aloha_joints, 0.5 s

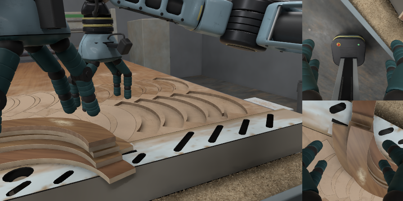R joints 94 44 -76 73 -94 104 139, 568 -296 946, 5 -1 -100, 35 94 1, 90, tips 19 -53 131, 19 53 131, -19 53 131, -19 -53 131. L joints 100 0 -73 66 -88 109 -22, 475 -48 993, 0 0 -100, 0 -100 0, 112, tips 19 66 131, 19 -66 131, -19 -66 131, -19 66 131. Torso joints 571. Camera 280 110 1079, 38 -88 -29, -92 -38 -4
[1.742, -0.003, -1.278, 1.153, -1.528, 1.906, -0.382, 1.00, 0.019, 0.066, 0.131, 0.019, -0.066, 0.131, -0.019, -0.066, 0.131, -0.019, 0.066, 0.131, 1.644, 0.772, -1.330, 1.270, -1.642, 1.823, 2.419, 0.81, 0.019, -0.053, 0.131, 0.019, 0.053, 0.131, -0.019, 0.053, 0.131, -0.019, -0.053, 0.131, 0.571]

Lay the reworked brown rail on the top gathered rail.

[1.742, -0.003, -1.278, 1.153, -1.529, 1.906, -0.382, 1.00, 0.019, 0.066, 0.131, 0.019, -0.066, 0.131, -0.019, -0.066, 0.131, -0.019, 0.066, 0.131, 1.650, 0.841, -1.308, 1.403, -1.600, 1.868, 2.489, 0.81, 0.019, -0.054, 0.131, 0.019, 0.054, 0.130, -0.019, 0.053, 0.131, -0.019, -0.053, 0.131, 0.571]
